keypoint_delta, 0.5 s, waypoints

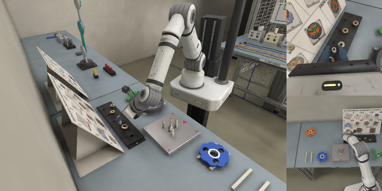R -133 557 638, -64 71 30, 43 0 90, 26. Camera 619, -3 56 82, 100 4 0

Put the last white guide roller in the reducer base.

R494517501511500524489500477
